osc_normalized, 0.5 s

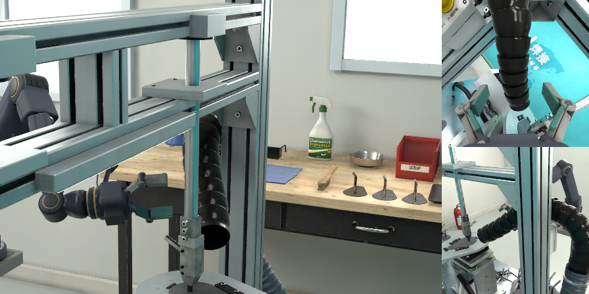R 647 -76 1236, 92 39 10, 16 -58 80, 96. Camera 1202 -1295 1660, -34 91 -23, 94 35 2

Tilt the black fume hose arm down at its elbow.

[-0.422, -0.191, -0.039, -0.002, 0.001, -0.240, -0.99]
